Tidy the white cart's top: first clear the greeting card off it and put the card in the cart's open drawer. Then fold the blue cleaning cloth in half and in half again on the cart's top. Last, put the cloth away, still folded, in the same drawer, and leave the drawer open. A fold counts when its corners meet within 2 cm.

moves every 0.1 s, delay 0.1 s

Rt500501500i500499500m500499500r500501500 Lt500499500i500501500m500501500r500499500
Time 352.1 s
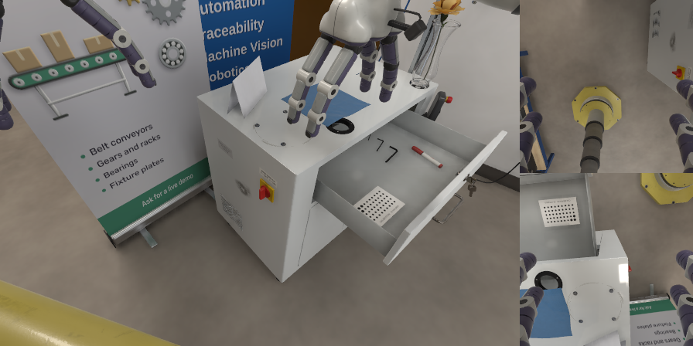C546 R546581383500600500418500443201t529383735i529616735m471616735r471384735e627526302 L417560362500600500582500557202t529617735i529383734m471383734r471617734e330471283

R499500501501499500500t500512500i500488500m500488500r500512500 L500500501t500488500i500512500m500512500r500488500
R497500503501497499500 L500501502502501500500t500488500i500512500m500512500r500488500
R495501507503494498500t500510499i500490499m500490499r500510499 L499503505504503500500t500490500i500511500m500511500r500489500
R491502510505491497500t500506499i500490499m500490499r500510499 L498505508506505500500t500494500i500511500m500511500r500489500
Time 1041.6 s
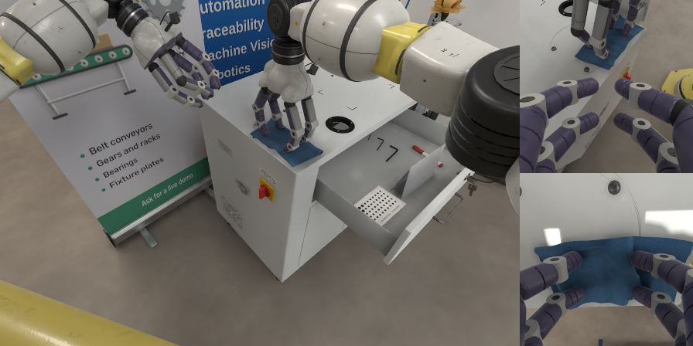C546 R518631420500600500562500421068t530453734i529547734m471551734r471454734e574545316 L459604438567571480471500404022t530524734i529476735m471476735r471524735e348573354

Rt500503500r500503500
hold
Ri500500501
Rm500500501r500500501
Rr500499501
hold
Rt500497501i500503501m500503501r500497501
R500501501t500488501i500513501m500512501r500487501
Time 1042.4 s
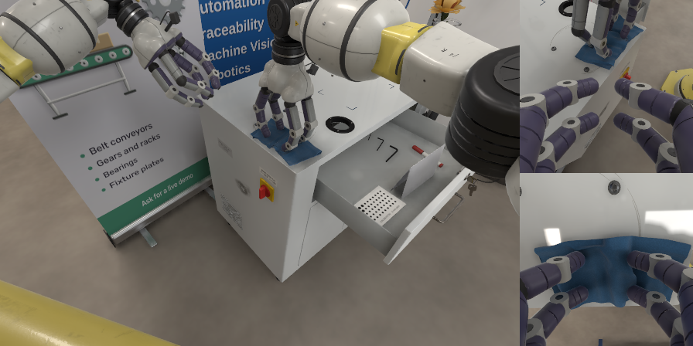C546 R518631420500600500562500421060t530457734i529543734m471545734r471458734e574545316 L459604438567571480471500404022t530524734i529476735m471476735r471524735e348573354

R500499501t500478501i500523501m500521501r500476501
R500497500t500478500i500523500m500522500r500476500
R501494500i500517499m500518500r500483499
R501492500i500507499
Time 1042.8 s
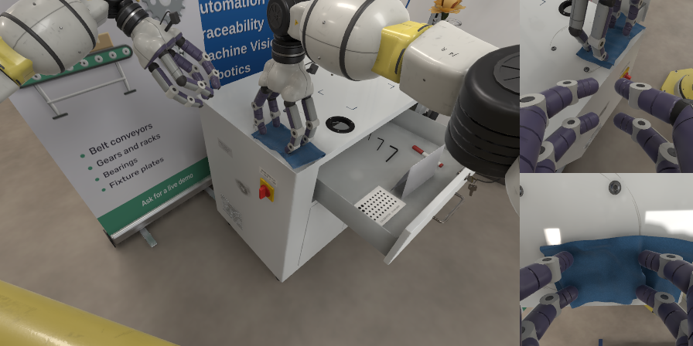C546 R518630420500600500562500421102t530436735i529563736m471563735r471437735e574545316 L459604438567571480471500404022t530524734i529476735m471476735r471524735e348573354

R501491499t500498500m500503500r500498500
R500492497m500499500
R500491496
R500491494
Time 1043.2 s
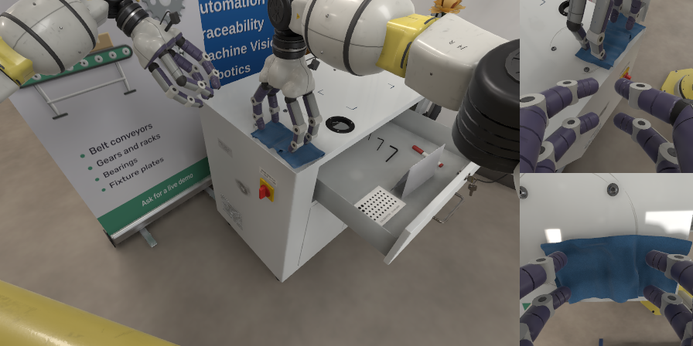C546 R518626419500600500562500421114t530430735i529570735m471572735r471430735e575542316 L459604438567571480471500404022t530524734i529476735m471476735r471524735e348573354

R500491493
R501491494
R501492495
R500495496
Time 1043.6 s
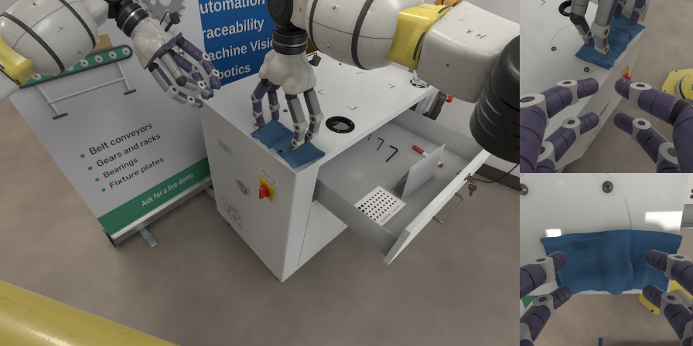C546 R518622416500600501562501421115t530430735i529570735m471571735r471430735e579539315 L459604438568571480471500404022t530524734i529476735m471476735r471524735e348573354

hold
hold
hold
R500504499
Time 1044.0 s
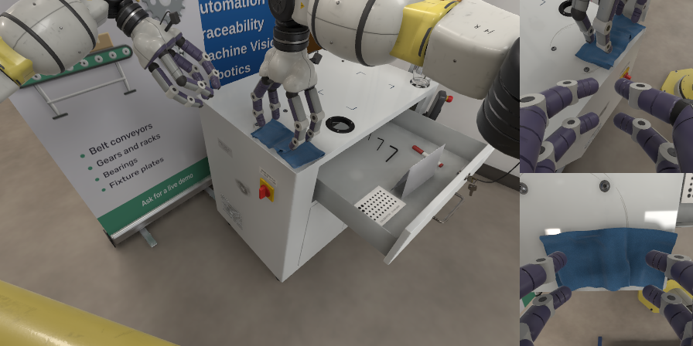C546 R518621415500600500562500421115t530430735i529570735m471571735r471430735e580538315 L459604438567571480471500404022t530524734i529476735m471476735r471524735e348573354

R500509499500500499500
R500515499501500498500
R500518499502500498500
R501516499
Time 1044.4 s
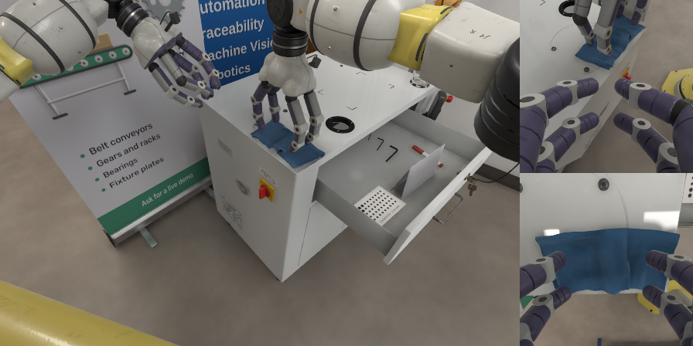C546 R518625415501600501562500421115t530430735i529570735m471571735r471430735e580539315 L459604438567571480471500404022t530524734i529476735m471476735r471524735e348573354

R501512500
R500508500500500500500
R500505500
hold
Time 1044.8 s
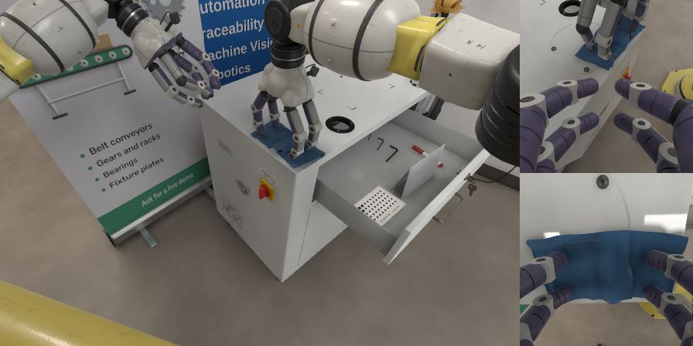C546 R518630415503600502562500421115t530430735i529570735m471571735r471430735e582541315 L459604438567571480471500404022t530524734i529476735m471476735r471524735e348573354

Rm500499500
hold
Rr500499500
hold
R500502499
Re502506501
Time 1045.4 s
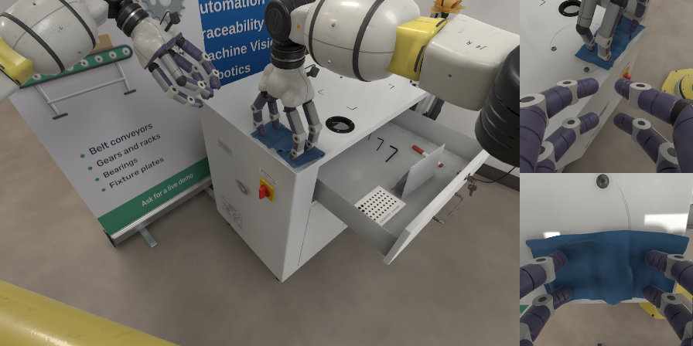C546 R518630415502600502562500421115t530430735i529570735m471571735r471430735e582541316 L459604438567571480471500404022t530524734i529476735m471476735r471524735e348573354

R500502500m500499500e502512502
R500502501t500491500i500508500m500508500r500491500e501513502
R499502502t500480500i500520500m500523499r500477499e500508500
R499502502m500525499r500474499
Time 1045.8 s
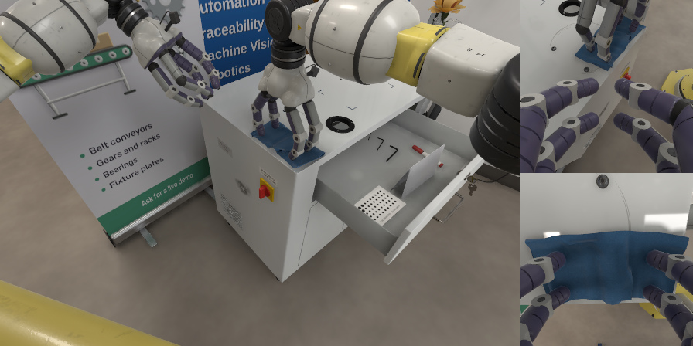C546 R518630415502600502562500421125t530424735i529575735m471575735r471425735e583545316 L459604438567571480471500404022t530524734i529476735m471476735r471524735e348573354

R498502503m500521499r500479498
R498501504m500512499
R499500505
R499500504m500502500r500499500
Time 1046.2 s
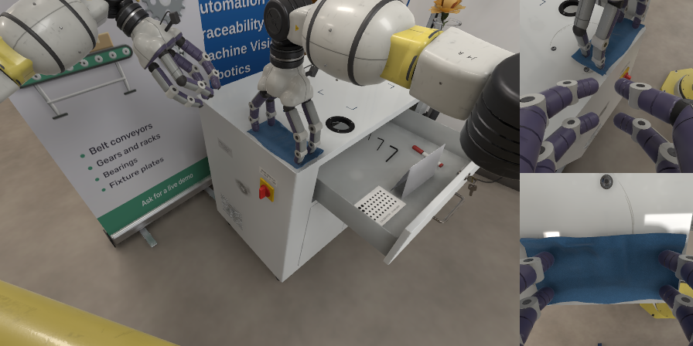C546 R518631416502600501562500421154t530410735i529590735m471598734r471401733e580546316 L459604438567571480471500404022t530524734i529476735m471476735r471524735e348573354

R498500504m500499500r500501500
R498500504t500503500i500498500m500498501r500503501
R499500505t500507500i500492501m500490502r500511503
R499500504t500512501i500484501m500482503r500519503
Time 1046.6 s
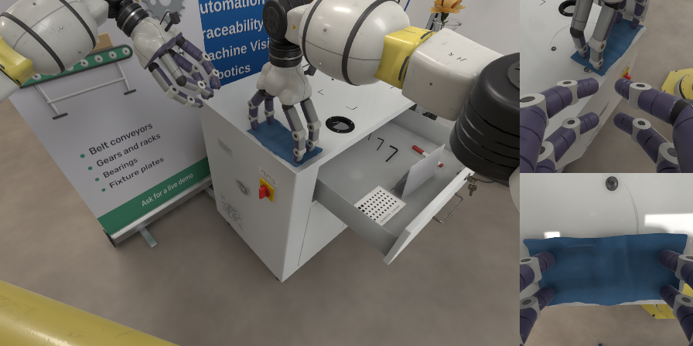C546 R517631418502600502562500421151t530412735i529589735m471598734r471402734e577547316 L459604438567571480471500404022t530524734i529476735m471476735r471524735e348573354

R498501503t500515501i500479501m500476503r500525503
R499502504t500510501i500485501m500483502r500518502
R499503504t500504499i500495500m500492500r500508500
R499504503t500501499i500501499m500499499r500501499e496506500
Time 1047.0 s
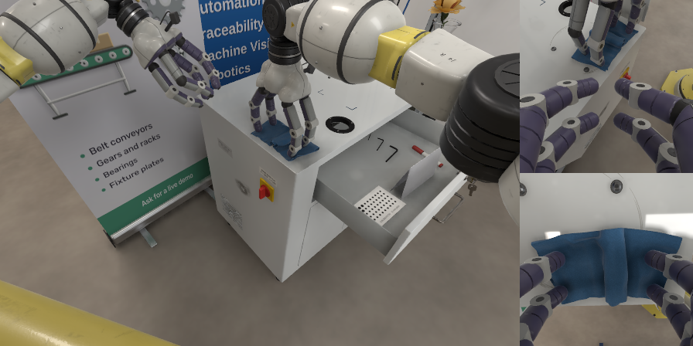C546 R517630420502600501562500421115t530427736i529568736m471577737r471424737e574547316 L459604438567571480471500404022t530524734i529476735m471476735r471524735e348573354

Rt500501499m500500498e500506500
Rt500502500r500499499
Rt500504500i500499499m500498499r500501499
hold
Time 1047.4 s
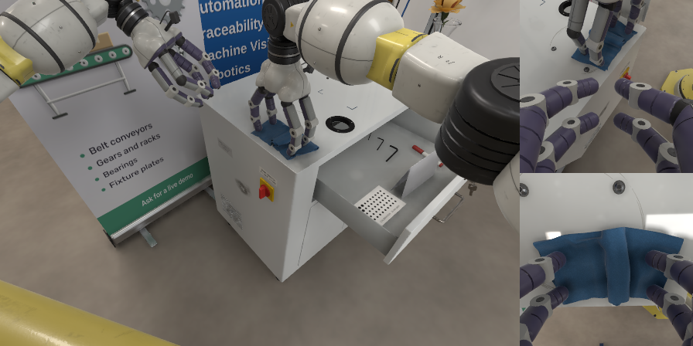C546 R516630421502600502562500421115t530429735i529570735m471577735r471425735e573548316 L459604438567571480471500404022t530524734i529476735m471476735r471524735e348573354

hold
R500502500t500502500i500499500
R500501500m500498500r500501500
R501499500501501501500t499500500i500501500m500497500r500502500
R502496501502502503500t500497500i500502500m500496500r500503500
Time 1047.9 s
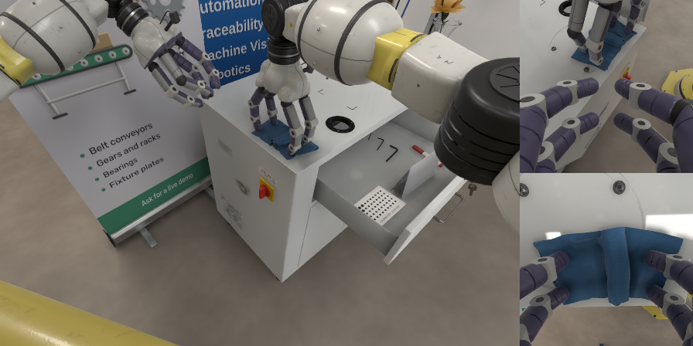C546 R516630421502600502562500421110t530433735i529568734m471575735r471426734e573548316 L459604438567571480471500404022t530524734i529476735m471476735r471524735e348572354

R503491503502504505500t500496500i500503500
R502490505503505506500
R501494508503505505500
R500499508502505504500m500499500
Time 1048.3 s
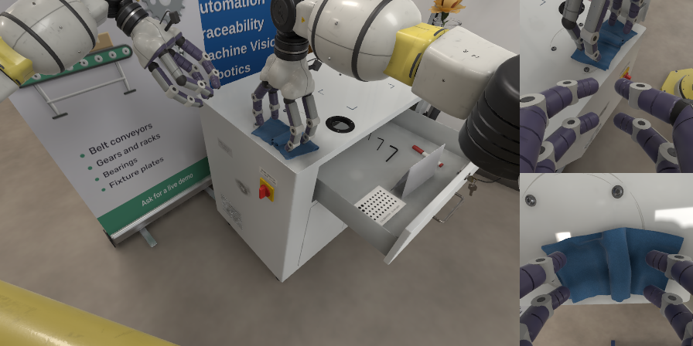C546 R517627422496600507556507418116t529429735i529571734m471572735r471428734e581547316 L459604438567571480471500404022t530524734i529476735m471476735r471524735e348573354

R499503505
R500506502501501501500
R500506501
hold
